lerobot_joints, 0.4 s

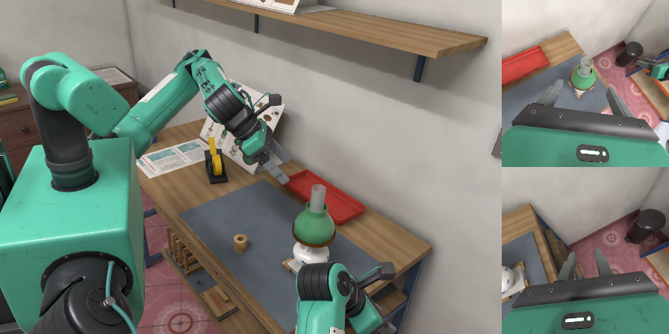R joints 46 44 -42 127 -146 93 52, 598 -221 168, 70 4 -71, 5 -100 0, 37. L joints 115 45 -85 134 79 -81 -107, 487 104 343, 63 -21 -75, -33 -94 -1, 87. Torso joints 579. Camera 220 -636 821, 21 83 -52, 97 -24 1
{"right_j1.pos": 46.5, "right_j2.pos": 44.4, "right_j3.pos": -41.6, "right_j4.pos": 127.3, "right_j5.pos": -145.7, "right_j6.pos": 92.7, "right_j7.pos": 51.5, "right_grip.pos": 34, "left_j1.pos": 115.1, "left_j2.pos": 44.8, "left_j3.pos": -85.1, "left_j4.pos": 133.7, "left_j5.pos": 78.8, "left_j6.pos": -80.8, "left_j7.pos": -106.7, "left_grip.pos": 79, "t1.pos": 579.5}

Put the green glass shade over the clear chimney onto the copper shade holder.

{"done": true}
